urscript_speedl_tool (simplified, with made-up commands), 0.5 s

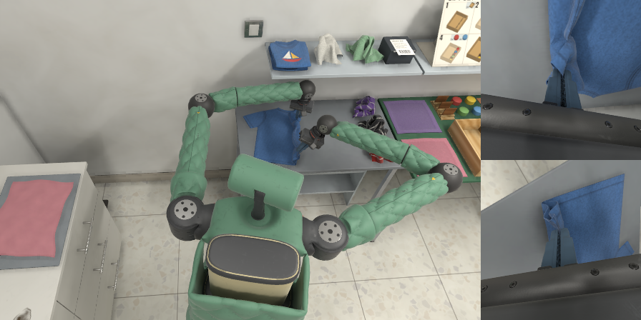R 327 1310 1078, -42 91 6, -90 -42 13, 2. L 344 1311 1304, 0 99 14, -96 -4 27, 4. Base. Camera 2120, 2 79 61, 100 -3 0

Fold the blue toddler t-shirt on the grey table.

right: speedl(in_tool([0.000, -0.044, -0.022, -0.05, 0.00, 0.00]), a=5)
right: rq_move(251)
left: speedl(in_tool([-0.014, -0.106, -0.004, -0.09, -0.01, 0.16]), a=5)
left: rq_move(255)
set_base([0.000, 0.000, 0.000])
